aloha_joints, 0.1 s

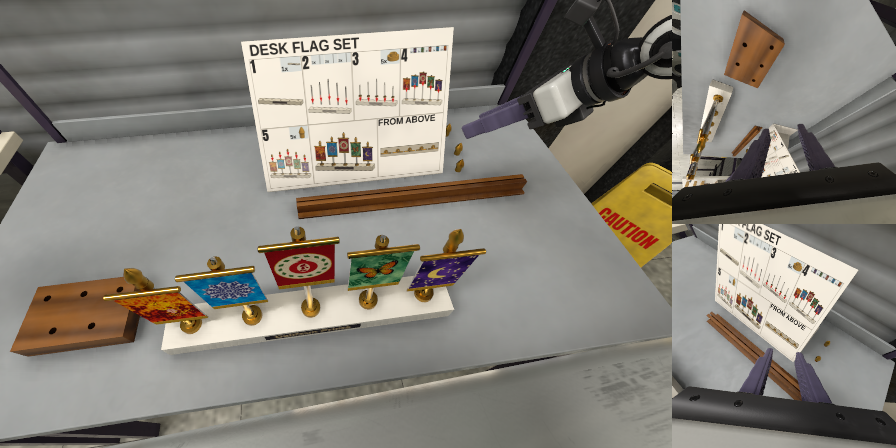R joints 111 76 -119 103 -83 41 -7, 557 -345 197, 55 32 -77, 50 -87 0, 41. L joints 84 93 -78 97 123 -68 -51, 462 411 263, 42 -53 -74, 78 62 0, 51. Torso joints 355. Base. Head -10 55. Camera 141 -12 553, 56 -10 -82, -17 -99 0
[1.465, 1.618, -1.360, 1.699, 2.148, -1.183, -0.899, 0.40, 1.935, 1.329, -2.070, 1.802, -1.446, 0.721, -0.114, 0.32, 0.355, 0.000, 0.000, 0.000, -0.172, 0.960]

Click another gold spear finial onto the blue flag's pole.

[1.469, 1.617, -1.355, 1.698, 2.147, -1.191, -0.894, 0.40, 1.920, 1.270, -2.185, 1.703, -1.478, 0.581, -0.045, 0.32, 0.352, 0.000, 0.000, 0.000, -0.172, 0.960]
